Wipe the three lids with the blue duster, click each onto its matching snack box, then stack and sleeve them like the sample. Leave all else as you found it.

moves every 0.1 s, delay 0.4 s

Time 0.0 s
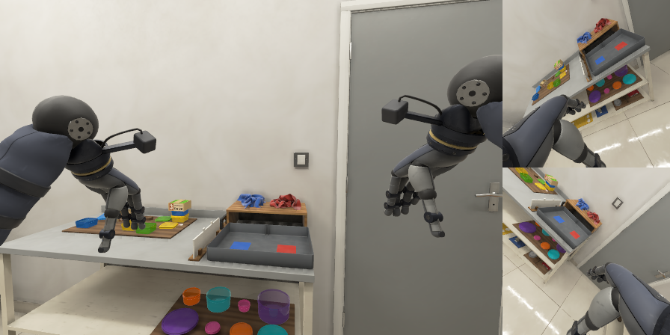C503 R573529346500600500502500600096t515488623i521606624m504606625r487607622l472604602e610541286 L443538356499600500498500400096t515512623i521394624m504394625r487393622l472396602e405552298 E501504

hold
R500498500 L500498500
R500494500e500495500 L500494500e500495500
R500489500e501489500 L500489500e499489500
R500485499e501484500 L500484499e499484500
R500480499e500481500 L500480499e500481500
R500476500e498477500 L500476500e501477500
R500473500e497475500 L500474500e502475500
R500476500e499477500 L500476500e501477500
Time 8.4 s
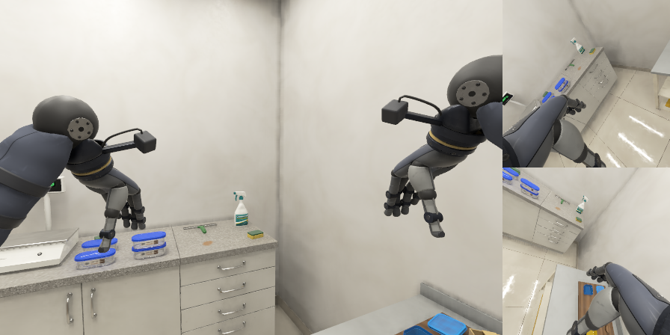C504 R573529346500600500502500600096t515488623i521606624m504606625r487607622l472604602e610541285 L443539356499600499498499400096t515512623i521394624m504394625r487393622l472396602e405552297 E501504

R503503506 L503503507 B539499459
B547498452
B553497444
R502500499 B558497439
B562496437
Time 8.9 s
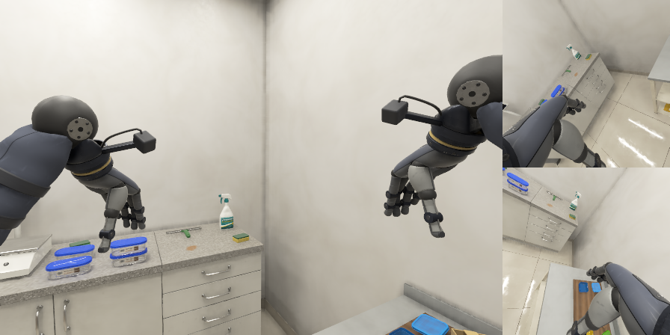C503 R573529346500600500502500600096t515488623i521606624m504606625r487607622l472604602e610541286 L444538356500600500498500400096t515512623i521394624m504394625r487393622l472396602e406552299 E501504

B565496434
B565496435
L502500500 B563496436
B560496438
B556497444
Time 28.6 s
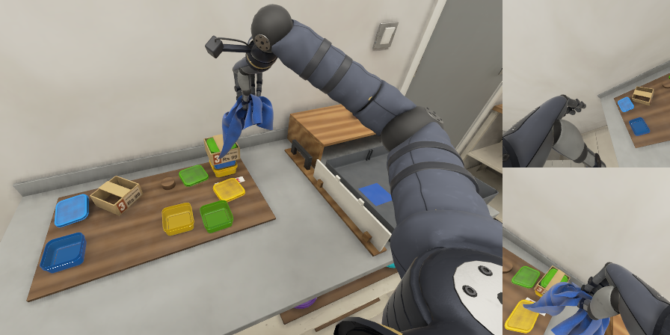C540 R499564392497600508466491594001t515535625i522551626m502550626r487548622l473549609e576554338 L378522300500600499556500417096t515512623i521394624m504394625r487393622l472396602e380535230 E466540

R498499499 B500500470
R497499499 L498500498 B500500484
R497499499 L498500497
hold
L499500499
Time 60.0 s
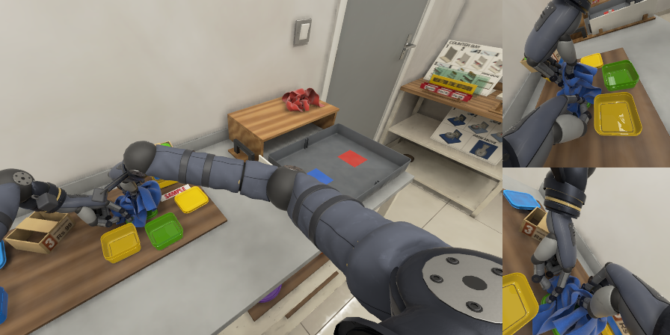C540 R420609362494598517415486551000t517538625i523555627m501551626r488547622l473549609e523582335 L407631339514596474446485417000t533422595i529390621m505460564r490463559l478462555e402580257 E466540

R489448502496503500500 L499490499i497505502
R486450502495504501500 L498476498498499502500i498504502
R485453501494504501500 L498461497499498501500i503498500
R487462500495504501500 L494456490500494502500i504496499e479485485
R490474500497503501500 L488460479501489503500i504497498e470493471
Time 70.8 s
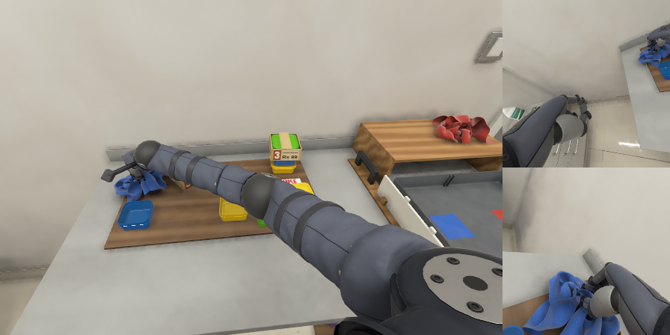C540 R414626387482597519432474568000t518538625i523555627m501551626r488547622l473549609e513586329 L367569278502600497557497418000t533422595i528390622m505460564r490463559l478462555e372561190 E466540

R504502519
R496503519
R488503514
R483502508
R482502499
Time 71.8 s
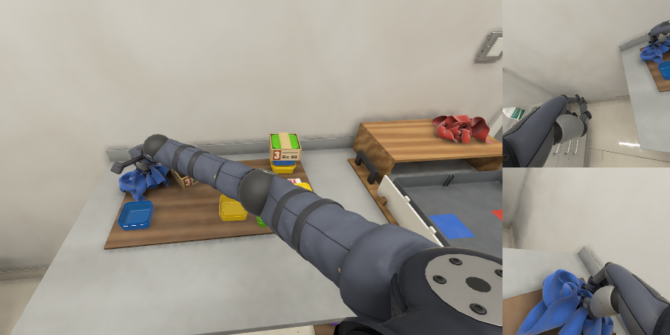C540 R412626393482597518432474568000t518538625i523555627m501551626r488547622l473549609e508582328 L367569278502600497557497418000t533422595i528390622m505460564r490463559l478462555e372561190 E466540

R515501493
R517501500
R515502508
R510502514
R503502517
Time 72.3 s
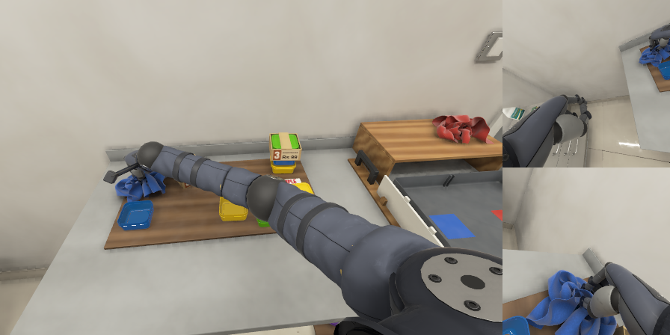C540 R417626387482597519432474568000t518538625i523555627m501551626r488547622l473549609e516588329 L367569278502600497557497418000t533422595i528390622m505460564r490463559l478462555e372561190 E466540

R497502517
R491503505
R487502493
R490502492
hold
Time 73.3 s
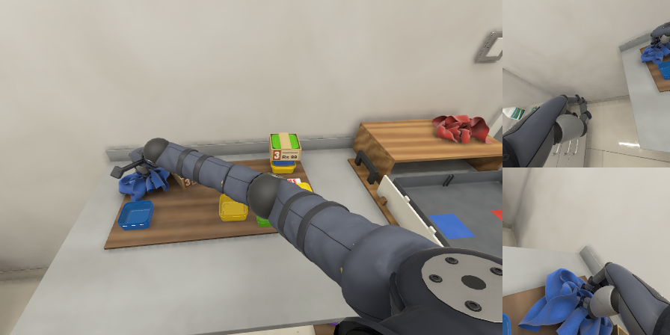C540 R416626391482597519432474568000t518538625i523555627m501551626r488547622l473549609e514586329 L367569278502600497557497418000t533422595i528390622m505460564r490463559l478462555e372561190 E466540

R500499500
R500492500500501500500
R499482500
R499468500500502500500
R500458500500503500500
R499452500500504500500
R500450500499504500500
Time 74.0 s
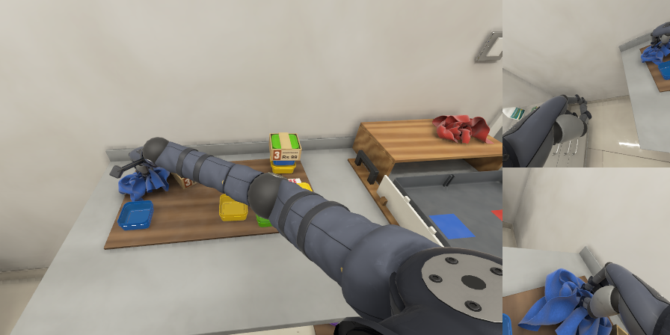C540 R416624391482597519432474569000t518538625i523555627m501551627r488547622l473549609e514585330 L367569278502600497557497418000t533422595i528390622m505460564r490463559l478462555e372561190 E466540

R501450500499504500500
R504451500500505500500e498475506
R514454502500505500500
R527460505500506500500
R540470507499506500500
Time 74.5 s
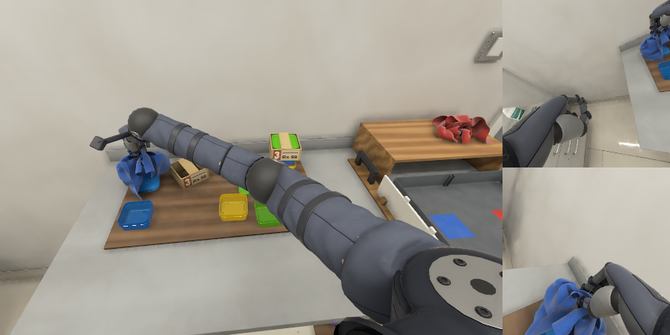C540 R416599391483597519437474573000t518538625i523555627m501551627r488547622l473549609e512575333 L367569278502600497557497418000t533422595i528390622m505460564r490463559l478462555e372561190 E466540

R548478507499506499500
R551484508499506499500
R551486508499505500500
R551487507499505500500e540499508
R552487507499506499500
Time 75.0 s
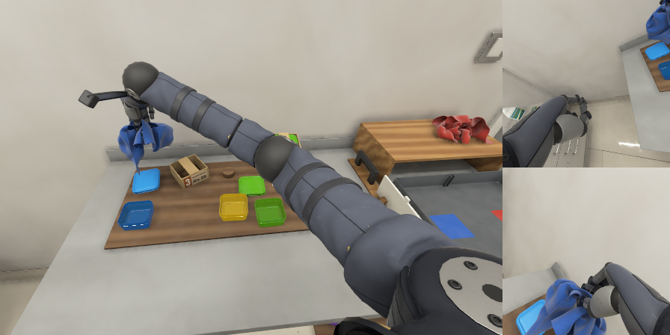C540 R433577394486597521446475581000t518538625i523555627m501551626r488547622l473549609e523568339 L367570278502600497557497418000t533422595i528390622m505460564r490463559l478462555e372561190 E466540

R552487508500506499500
R552488508499506500500
R552489508499506500500
R552490508499506500500
R551492508499507499500
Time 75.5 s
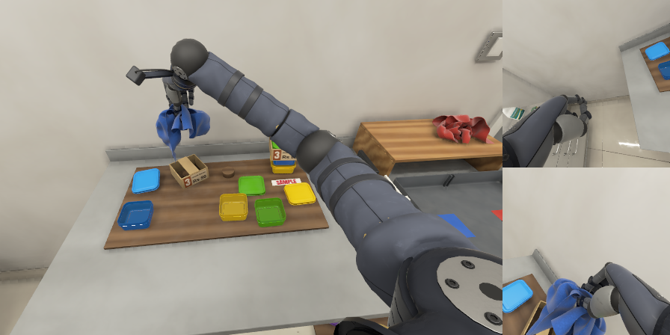C540 R462569398488597522456475586000t517538625i523555627m501551627r488547622l473549609e545568342 L367569278502600497557497418000t533422595i528390622m505460564r490463559l478462555e372561190 E466540

R551493508499508499500e535494495
R551496508500508500500
R552498507499508500500
R552499508499509500500
R552499509499509500500
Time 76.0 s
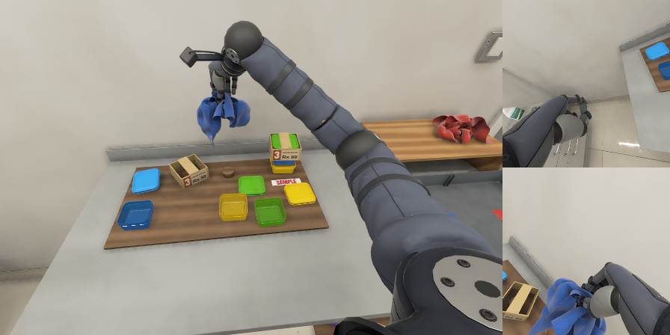C540 R491564402491597522467476591000t517538625i523555627m501551627r488547622l473549609e565567341 L367569278502600497557497418000t533422595i528390622m505460564r490463559l478462555e372561190 E466540

R552500509499509499500
R552500508499509499500
R553500508500509500500
R553500508500509500500
R553500508499509499500
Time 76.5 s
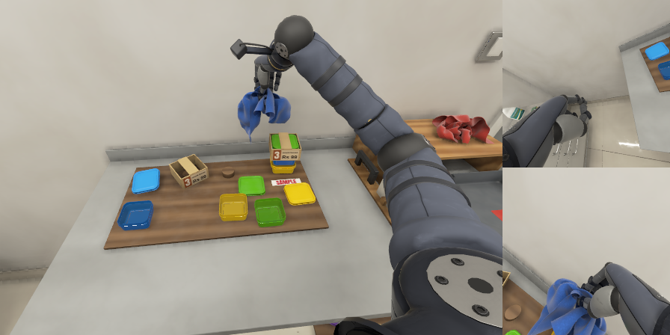C540 R520564406495597522483477596000t517538625i523555627m501551627r488547622l473549609e583566334 L367569278502600497557497418000t533422595i528390622m505460564r490463559l478462555e372561190 E466540

R552500509499509499500e525488483
R552500508500509500500
R551500507500509500500
R547500506499508500500
R541500506499507500500
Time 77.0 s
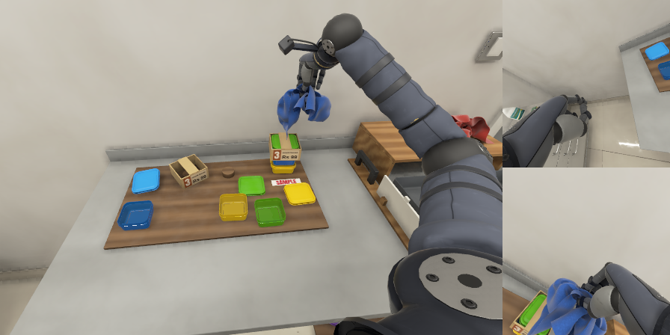C540 R547564410499598522498478598000t517538625i523555627m501551627r488547622l473549609e599561325 L367569278502600497557497418000t533422595i528390622m505460564r490463559l478462555e372561190 E466540

R529499505500505500500
R518499503500504499500
R509499501
hold
hold
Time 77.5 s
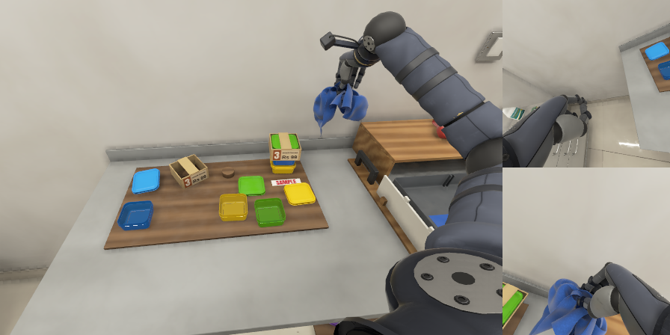C540 R572564414501598520512480597000t517538625i523555627m501551627r488547622l473549609e607557318 L367569278502600497557497418000t533422595i528390622m505460564r490463559l478462555e372561190 E466540

hold
hold
hold
hold
hold
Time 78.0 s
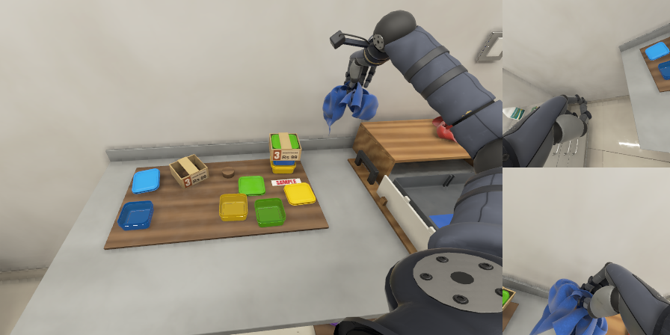C540 R576564414503598520515479597000t517538625i523555627m501551627r488547622l473549609e607556317 L367570278502600497557497418000t533422595i528390622m505460564r490463559l478462555e372561190 E466540

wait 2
R509501502500501500500
R519501504500503500500
R530501505500505501500
R539503505500507501500
R545504506500508500500
R549503507500508499500
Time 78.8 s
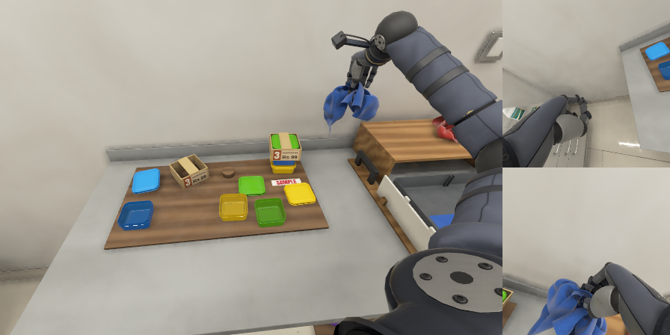C540 R580564415503598520517479596000t517538625i523555627m501551627r488547622l473549609e608556317 L367570278502600497557497418000t533422595i528390622m505460564r490463559l478462555e372561190 E466540

R550503508500509499500
R550503508500509500500
R550503508500509500500
R549503509500509500500
R548506509500508499500
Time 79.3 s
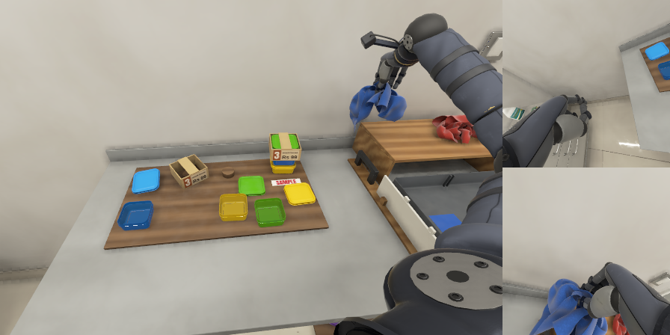C540 R608566419506598519532480592000t517538625i523555627m501551627r488547622l473549609e611553314 L367570278502600497557497418000t533422595i528390622m505460564r490463559l478462555e372561190 E466540

R545511510500507499500
R535520511500506499500
R523528513500504499500
R514532513
R507534512
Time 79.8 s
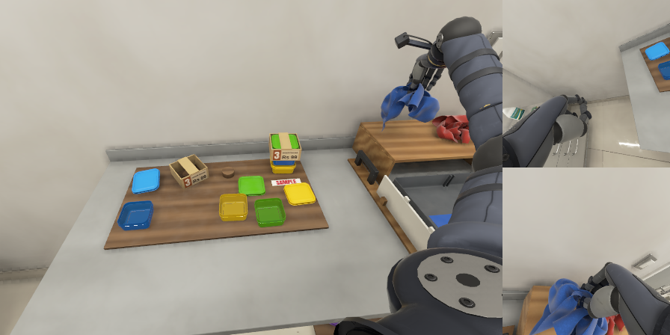C540 R634571424508598517546481587000t517538625i523555627m501551627r488547622l473549609e605556320 L367569278502600497557497418000t533422595i528390622m505460564r490463559l478462555e372561190 E466540

R504532509
R503529506
R501526503
R500523501
R501519501
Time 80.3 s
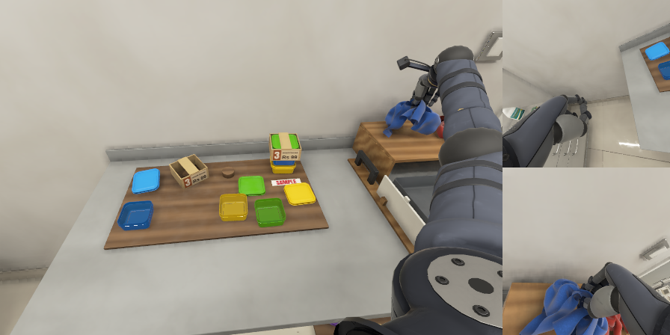C540 R640589430509598517547481586000t517538625i523555627m501551627r488547622l473549609e598559326 L367570278502600497557497418000t533422595i528390622m505460564r490463559l478462555e372561190 E466540

R500515501
R499508500
hold
hold
R500500500
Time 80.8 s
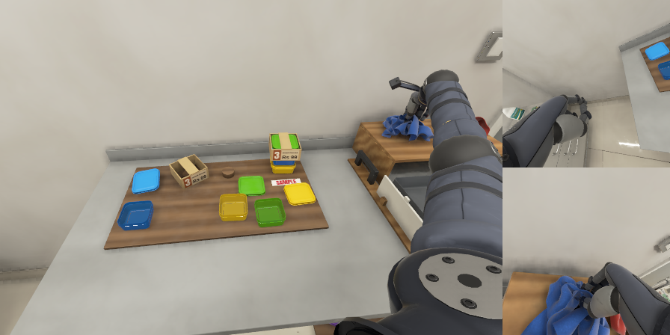C540 R641599431509598517548481586000t517538625i523555627m501551627r488547622l473549609e596563327 L367569278502600497557497418000t533422595i528390622m505460564r490463559l478462555e372561190 E466540

hold
hold
hold
Rt503536481i496474488m504489493r500502500l499502501
Rt501516493i498491496m502501497r500508500l497508502
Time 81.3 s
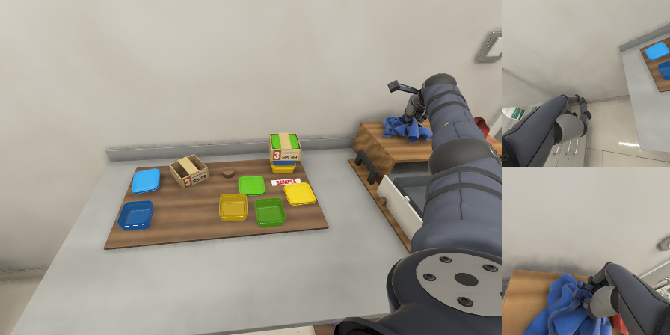C540 R641600430509598517548481586000t517538625i523555627m501551627r488547622l473549609e597563326 L367570278502600497557497418000t533422595i528390622m505460564r490463559l478462555e372561190 E466540

Rt498488500i499513500m501515500r499525501l498525501
Rt498476500i499521499m499527500r499525500l500527500
Rt499474500i499521499m501524499r500518500l502519499
Rt500485500i499514499m501512499r501510499l502509499
Rt500496500i500505499l501504499
Rm500499500
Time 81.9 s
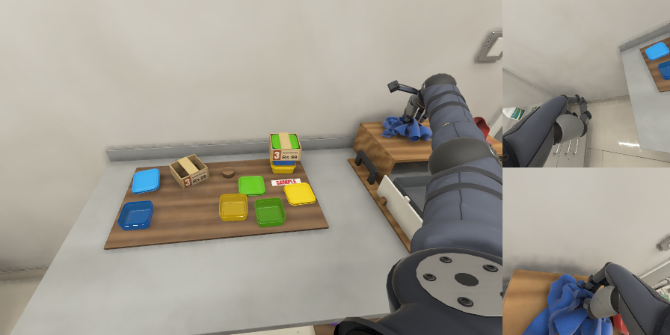C540 R641600431509598517548481586010t516535624i521560627m503561626r487563623l470565611e597563326 L367570278502600497557497418000t533422595i528390622m505460564r490463559l478462555e372561190 E466540

Rt500501500
hold
hold
hold
hold
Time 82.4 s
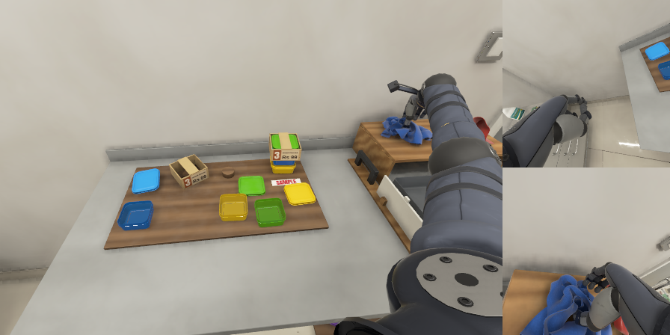C540 R641600431509598517548481586047t515516624i521578625m504578625r488578622l472580609e597563326 L367570278502600497557497418000t533422595i528390622m505460564r490463559l478462555e372561190 E466540

hold
R500496499
R499488498
R498479496
R497472494
R497467494
R497466494
R497471495
R498479496
R499487498
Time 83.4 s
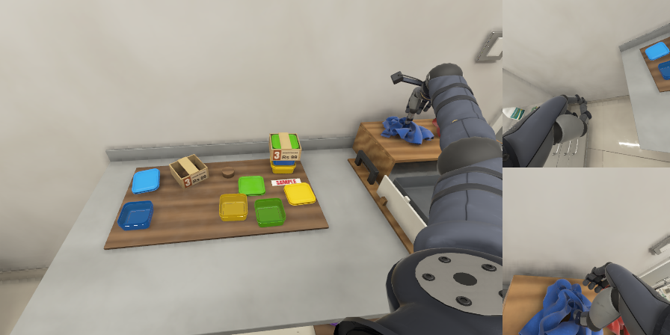C540 R639588429509598517548480586047t515516624i521578625m504578625r488578622l472580609e600560324 L367569278502600497557497418000t533422595i528390622m505460564r490463559l478462555e372561190 E466540

R500495499
hold
hold
hold
R492500496500498500500t500492500i500508500m500508500r500508500l500508500e511500491
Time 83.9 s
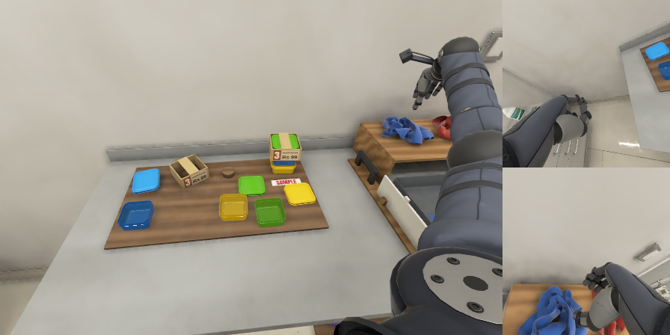C540 R639577427509598517548480586047t515516624i521578625m504578625r488578622l472580609e601558324 L367570278502600497557497418000t533422595i528390622m505460564r490463559l478462555e372561190 E466540

R483502491499496500500t500484500i500516500m500516500r500517500l501512499e520499482
R473504486498495500500t500477500i500523500m500523500r500522500l500516496e526492474
R464504482498493501500t500479499i500520499m500520500r500521499l500513495
R457506479498491501500l499511494
R453507477497490501500
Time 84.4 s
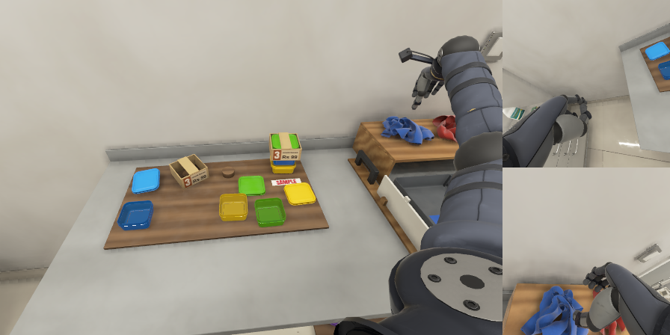C540 R634578424509598517544481588070t515505625i521590626m504590626r488590622l473591609e605558319 L367569278502600497557497418000t533422595i528390622m505460564r490463559l478462555e372561190 E466540

R452508475496491502500r500501500
R454507475497491502500
R455507476497490501500
R454507477497490501500
R454507477497491502500
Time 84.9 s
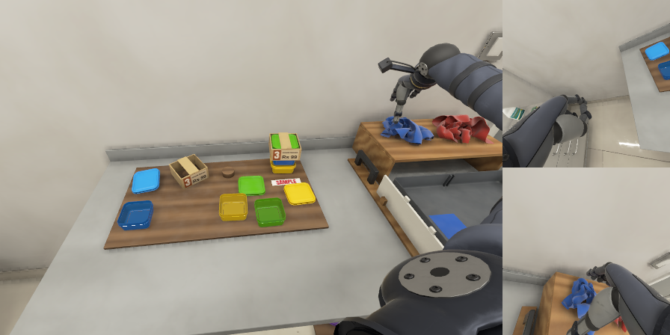C540 R612581414506599514531485594096t515488623i521606624m504606626r488607621l472601604e617544305 L367569278502600497557497418000t533422595i528390622m505460564r490463559l478462555e372561190 E466540

R454507476497491501500
R454507476497490501500
R454508477497490501500
R454507477497491501500
R453507477497491501500
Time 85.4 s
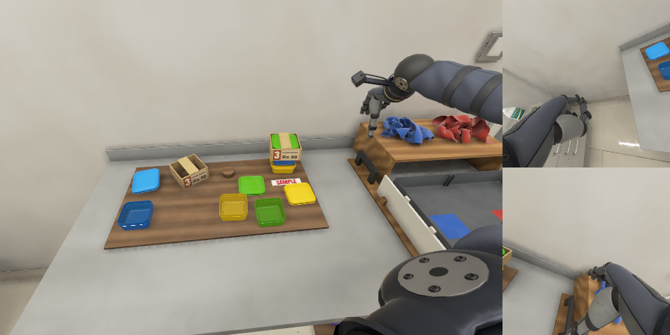C540 R587585400503599510514490598096t515488623i521606624m504606626r488607621l472601604e619537299 L367569278502600497557497418000t533422595i528390622m505460564r490463559l478462555e372561190 E466540

R454507477497491501500
R455507477497491501500
R456510477497491501500
R459516479497491500500
R474530487
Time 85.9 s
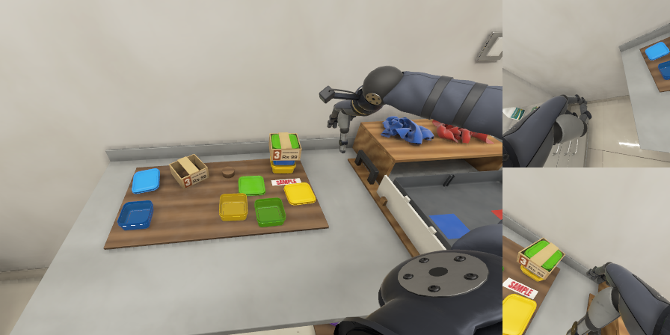C540 R560589387501600505497495600096t515488623i521606624m504606626r488607621l472601604e618540302 L367569278502600497557497418000t533422595i528390622m505460564r490463559l478462555e372561190 E466540

R490543495499498501500
R498545498
R501539499
R500529499
R499518499
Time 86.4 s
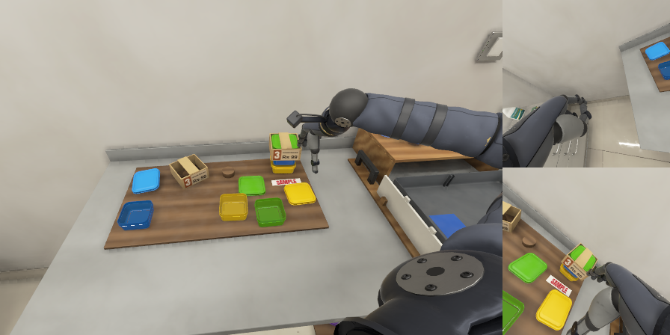C540 R543605378500600501485499599096t515488623i521606624m504606626r488607621l472601604e615548308 L367569278502600497557497418000t533422595i528390622m505460564r490463559l478462555e372561190 E466540

R499509500
R500502500
hold
hold
hold
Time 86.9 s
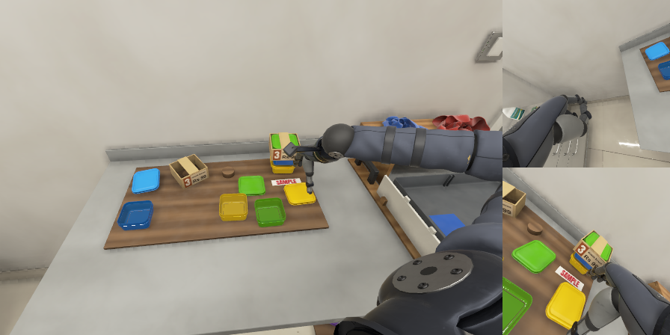C540 R543617378499600501485499599096t515488623i521606624m504606626r488607621l472601604e614551310 L367569278502600497557497418000t533422595i528390622m505460564r490463559l478462555e372561190 E466540

Rr500499501
Ri501500500r500478501l500497502
Ri502500500m501501500r501446486l503465504
Ri502500500m502501500r502440460l506441484
Rr502460447l506448460
Rr501488463l502475454
Rr501499483
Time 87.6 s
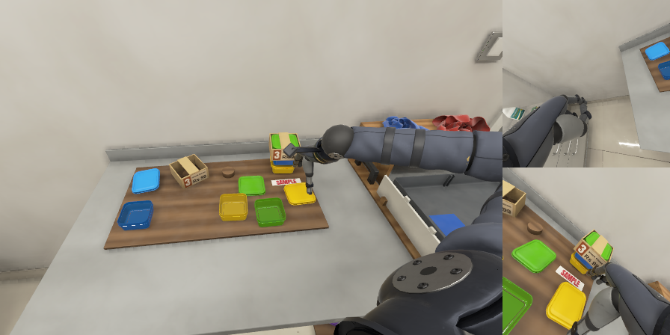C540 R543617378499600501485499599096t515487623i522605625m505606626r488565615l475578610e614551310 L367569278502600497557497418000t533422595i528390622m505460564r490463559l478462555e372561190 E466540

Rl500501490
R500502500r500500498l500501497
R500510499r500500498
R500520499501500499500r500500499
R499528499
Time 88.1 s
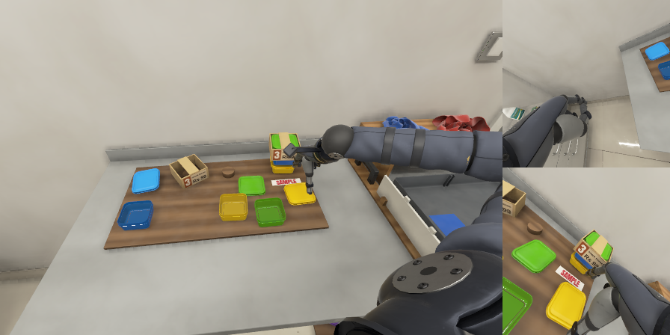C540 R543617378499600501485499599096t515487623i523604625m506607626r490540568l479539561e614551310 L367569278502600497557497418000t533422595i528390622m505460564r490463559l478462555e372561190 E466540

R499531499
R500525500
R500517500
R500509500
hold
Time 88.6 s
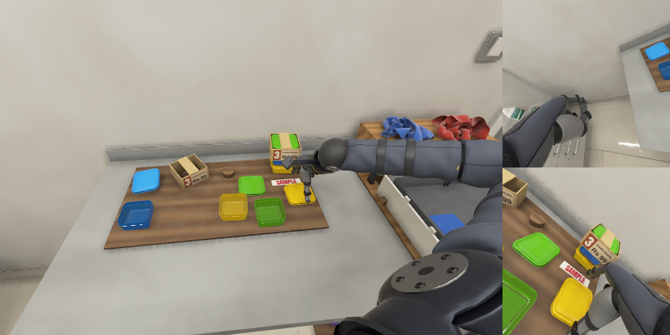C540 R543628378500600502485498599096t515488623i523604625m506607626r490540566l478539560e613555311 L367569278502600497557497418000t533422595i528390622m505460564r490463559l478462555e372561190 E466540

hold
Rt500504501i501496500m500496499
Rt500505502i501495501m500495500
R500501500i500497500m500495500
Rt500507501m500494500
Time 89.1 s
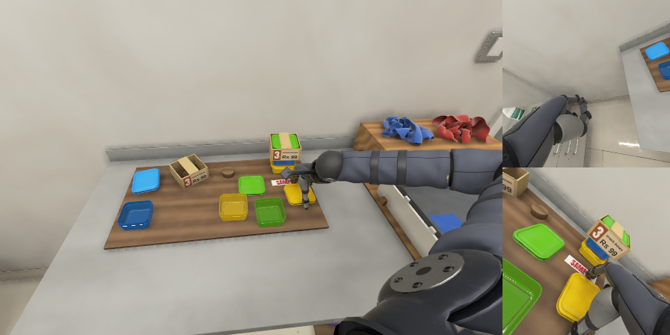C540 R543633378500600502485498599096t515488623i523604625m506606626r490540566l478539560e612558312 L367569278502600497557497418000t533422595i528390622m505460564r490463559l478462555e372561190 E466540

Rt500505500i500503498
Rt500505500i500503498m500495500
Rt500500501i501508498m500495500
Rm500495500
Rm500495500
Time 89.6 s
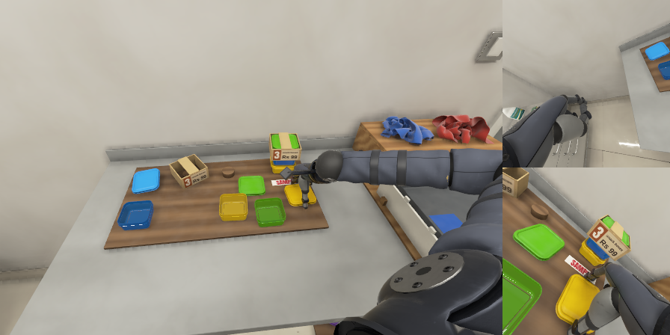C540 R543633378500600502485498599089t515493624i523596627m506598625r490540566l478539560e612558312 L367569278502600497557497418000t533422595i528390622m505460564r490463559l478462555e372561190 E466540

Rt500506501i500501500m500499500r500500499
Rt500511501i499497501m500498500r500500497l501500498
Rt500515502i499495501m500496500
Rt500513502m500495500r500500497l501500497
Ri500497501m500493500r500500497
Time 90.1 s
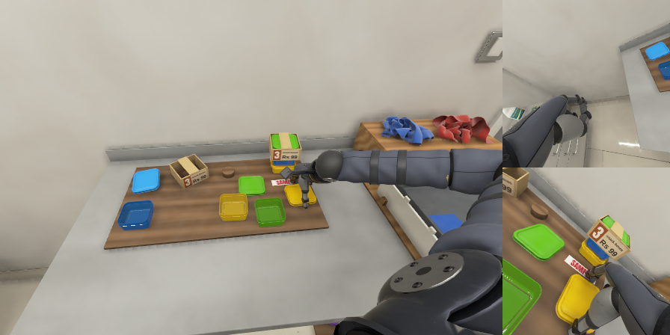C540 R543633378500600502485498599090t515494625i524603625m506595625r490540566l478539560e612558312 L367569278502600497557497418000t533422595i528390622m505460564r490463559l478462555e372561190 E466540

Rm500492500r500500497l501500498
Rr500500497l500500498
Rr500500497l500500498
R500499500500500500500l500500498
R500492500t500512501r500501497l500501498
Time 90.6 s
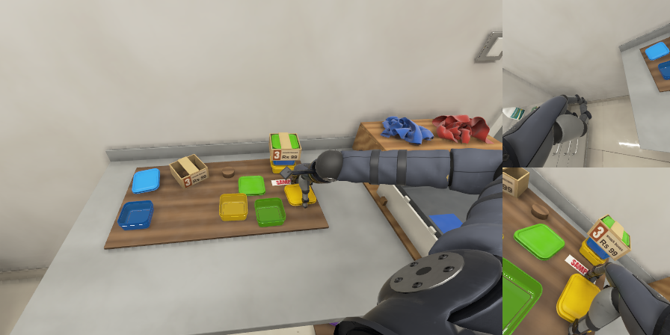C540 R543633378500600502485498599086t515496625i523598627m506595625r490540561l479539556e612558312 L367569278502600497557497418000t533422595i528390622m505460564r490463559l478462555e372561190 E466540

R500483501
R499476500
R497471500t499510501i500499500r499501499l500501498
R488471498
R477474497500501500500
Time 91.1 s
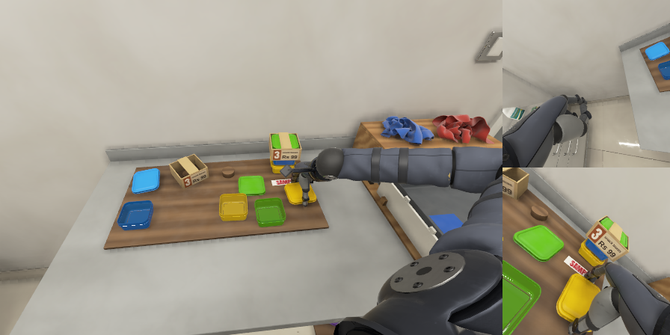C540 R543628378500600501485499599084t515497625i523598627m506596625r490541557l479541553e612556312 L367569278502600497557497418000t533422595i528390622m505460564r490463559l478462555e372561190 E466540

R463482495500503500500r500502499
R452490494500504500500
R448494494500504500500
R449494494499503500500
R454494494499503500500
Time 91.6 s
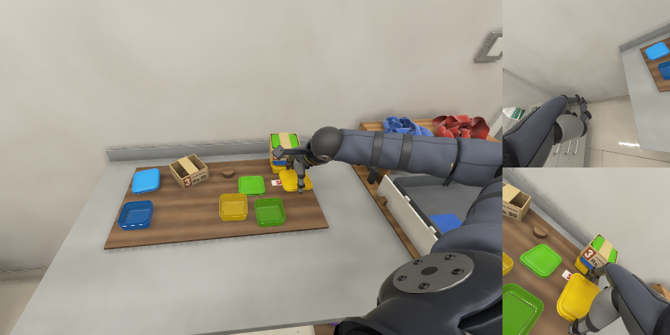C540 R533616376500600502487498599084t515497625i523598627m506596625r490542556l478541551e609561315 L367569278501600497557497418000t533422595i528390622m505460564r490463559l478462555e372561190 E466540

R461495494500503500500e459518519
R472497495
R482498497500501500500
R492500499
R498500500
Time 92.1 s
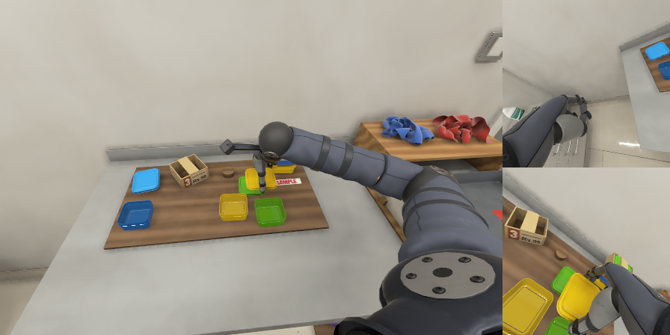C540 R505612373500600501494499600084t515497625i523598627m506596625r490543556l478541551e586581329 L367569278502600497557497418000t533422595i528390622m505460564r490463559l478462555e372561190 E466540

hold
hold
R495504494498500502500
R489508488495500504500
R483511482492500506500
R480513480491500507500
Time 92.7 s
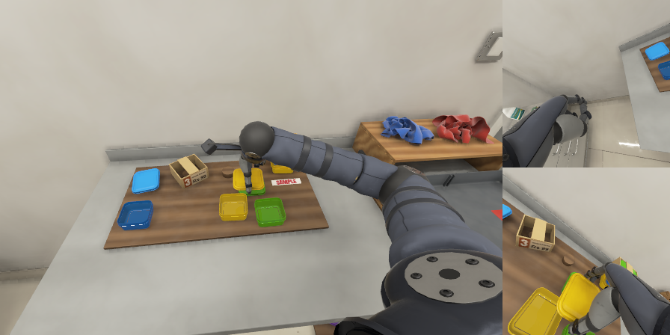C540 R502612372500600501494499600084t515497625i523598627m506596625r490543556l478541551e580583331 L367569278502600497557497418000t533422595i528390622m505460564r490463559l478462555e372561190 E466540

R486515485493500505500
R493515492496500503500
R498513497
R500511500
hold
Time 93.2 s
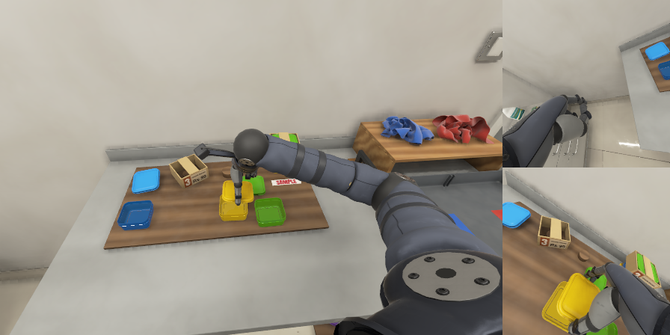C540 R493619363490599487494512599084t515497625i523598627m506596625r490543556l478541551e577588330 L367569278502600497557497418000t533422595i528390622m505460564r490463559l478462555e372561190 E466540

R500502500
R498500498
R496500495
R495499494
R495500495t498509501i500498501
